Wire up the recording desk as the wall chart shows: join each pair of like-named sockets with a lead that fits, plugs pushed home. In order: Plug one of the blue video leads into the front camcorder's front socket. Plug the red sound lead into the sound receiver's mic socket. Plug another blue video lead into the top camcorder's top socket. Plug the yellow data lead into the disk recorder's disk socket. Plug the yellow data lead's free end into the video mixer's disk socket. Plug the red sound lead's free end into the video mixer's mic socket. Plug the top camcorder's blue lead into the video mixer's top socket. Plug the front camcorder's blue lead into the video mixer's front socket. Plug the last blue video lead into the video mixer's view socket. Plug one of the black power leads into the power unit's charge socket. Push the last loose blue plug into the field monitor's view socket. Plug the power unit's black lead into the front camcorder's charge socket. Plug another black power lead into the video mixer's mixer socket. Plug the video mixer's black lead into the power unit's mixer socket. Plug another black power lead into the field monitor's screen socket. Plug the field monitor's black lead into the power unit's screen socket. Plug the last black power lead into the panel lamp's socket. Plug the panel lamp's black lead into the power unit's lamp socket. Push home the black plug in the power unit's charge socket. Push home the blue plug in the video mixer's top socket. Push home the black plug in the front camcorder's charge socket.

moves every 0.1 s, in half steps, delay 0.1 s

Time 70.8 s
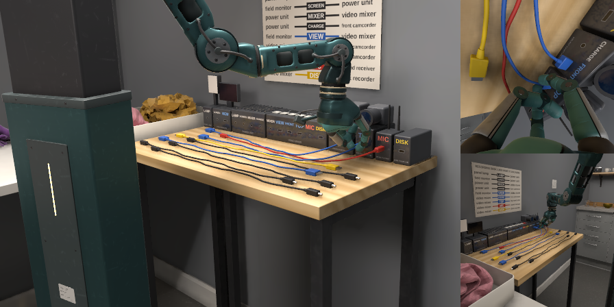C515 R572582552542583538562444555018t500529605i509505652m490506652e494519533

R485488490501504499500
R476478482500510500500i501501500m501499501
R473476482500526500500
R474480487500540500500t500500501
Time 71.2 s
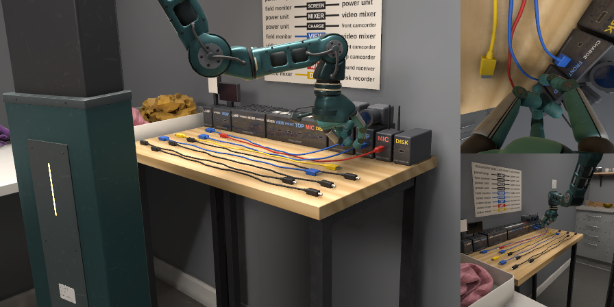C515 R569579550544582537563443553019t500529605i510506653m488507652e489521532

R471484496500550500500t500500502
R473488500500554500500t500500501
R473494503500556500500t500500498
R473496503500556500500
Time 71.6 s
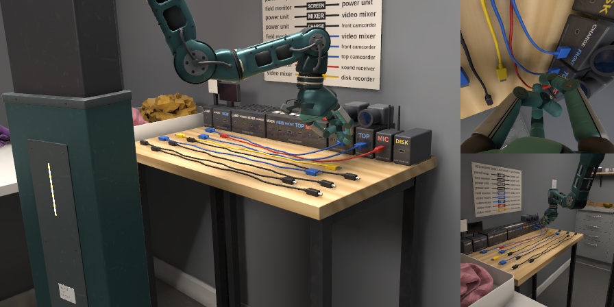C515 R563575548555582517578443525019t500529606i511506653m490506653e481525532

R475496504500556500500
R476498503501556501500
R478502504501556501500
R478504504500556500500t500500501
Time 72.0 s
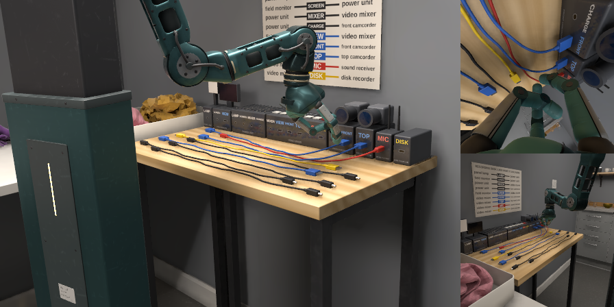C515 R558575548557582493582443491019t500529604i511506653m490506653e476526534

R476504506500556500500
R478506504500554500500t500500502
R480510504500552500500t500500502
R486514504501548499500
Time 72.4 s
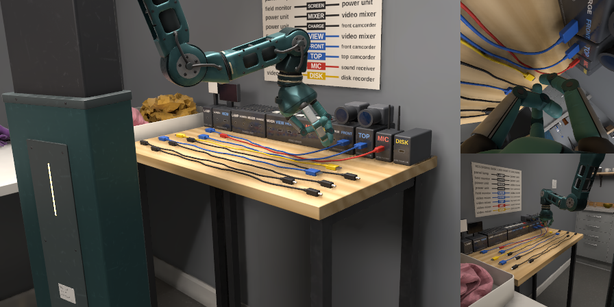C515 R553576548550582471571443460019t500529606i511506653m490506653e475526536

R492516503501540499500t500500498
R496518502500532500500
R499520501500520500500
R500520500
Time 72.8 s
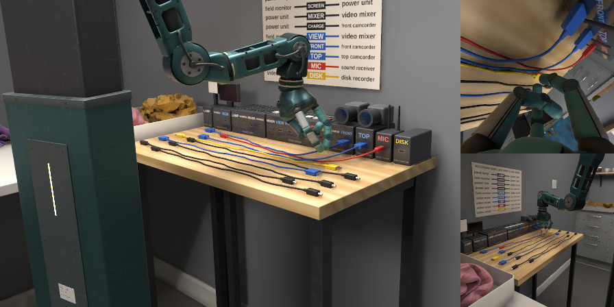C515 R551579548541582460558442443019t500529605i511506653m490506653e476526537

R500512500500502500500
Rt500500501
R500500500
Rt500500502
R500498497t500500502
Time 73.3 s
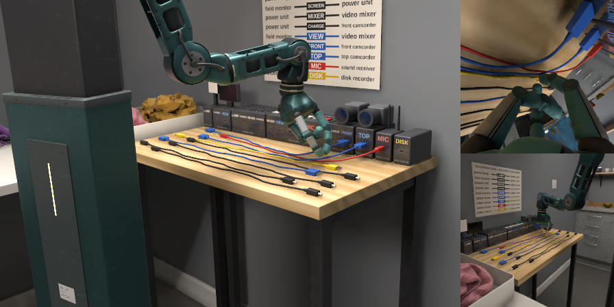C515 R551582548539582458556442441019t500529605i511506653m490506653e477526538

R504492490t500500501
R506490481t500500498
R510492471t500499497
R511498467501498501500
